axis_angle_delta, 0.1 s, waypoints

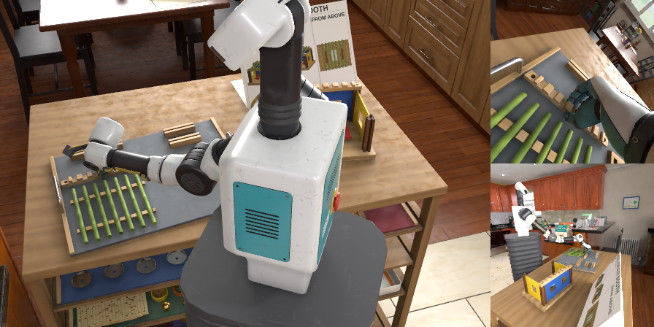R 623 -352 26, 0 0 -100, 77 -64 0, 14, tips 16 30 124, 21 61 125, 4 58 125, -12 56 122, -27 56 109. Base. Camera -197 676 1076, 26 -72 -64, -94 -33 -2

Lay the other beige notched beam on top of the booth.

position: 0.0 0.0 0.2; rotation: 0.52 -0.47 0.71 0.7; gripper: 0.0; thumb: 0.4 3.4 -1.5; index: -0.1 -2.0 -0.8; middle: 0.0 -0.8 -0.4; ring: 0.1 -0.6 -0.2; little: 0.0 0.0 0.0
base: 0.0 0.0 0.0
